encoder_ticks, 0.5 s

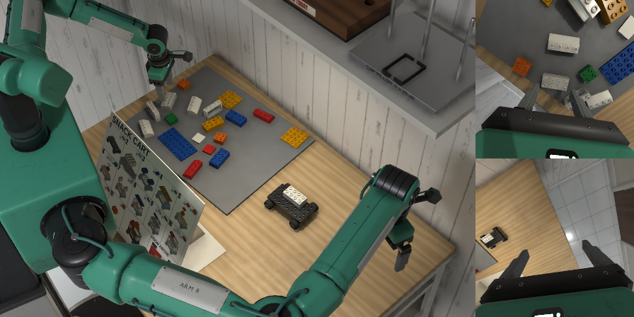R joints 97 55 -94 83 -86 92 -152, 655 -411 321, 0 0 -100, 0 -100 0, 110. L joints 90 77 -122 102 82 -58 -13, 466 511 71, 0 0 -100, -65 -76 0, 63. Torso joints 728. Base. Camera 117 -1002 1580, 22 59 -78, 90 -42 -6
3150,2673,981,2989,1065,3097,315,110,3073,2929,655,3213,2983,1385,1897,63,728,0,0,2048

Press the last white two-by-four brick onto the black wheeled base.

3150,2674,981,2990,1065,3097,316,110,3066,2925,654,3208,2984,1391,1892,63,728,0,0,2048
